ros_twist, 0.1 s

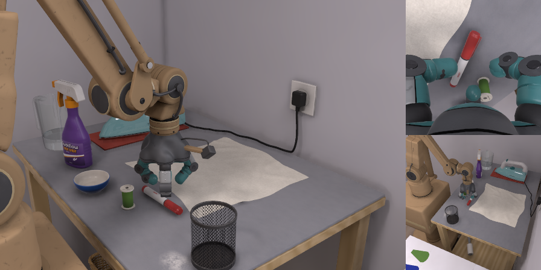R 393 61 927, -1 0 -100, -100 6 1, 45, tips 0 -33 110, 29 17 109, -29 16 109. Camera -30 -618 1355, 57 74 -37, 79 -61 0

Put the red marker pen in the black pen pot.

twist: {linear: {x: 0.002, y: -0.004, z: -0.113}, angular: {x: 0.00, y: 0.00, z: 0.00}}
gripper: {position: 0.045}
thumb: {thumb_x: 0.000, thumb_y: 0.000, thumb_z: 0.000}
index: {index_x: 0.000, index_y: 0.000, index_z: 0.000}
middle: {middle_x: 0.000, middle_y: 0.000, middle_z: 0.000}
